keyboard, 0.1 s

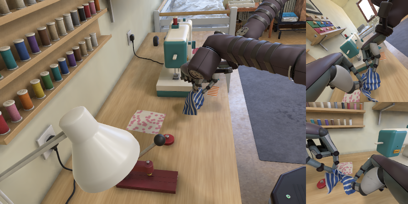R 164 531 883, -50 77 -40, -74 -14 66, 0, tips 15 35 140, 16 46 142, 7 38 66, -9 36 57, -23 35 51. L 122 484 823, -3 95 31, 9 31 -95, 0, tips 15 -35 141, 15 -49 141, 7 -38 66, -9 -37 58, -23 -35 52. Camera 674, -5 55 84, 100 8 0

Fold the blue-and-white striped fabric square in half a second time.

R> a5 r5 s2 i2 q2 l1 L> a4 f3 s5 e2
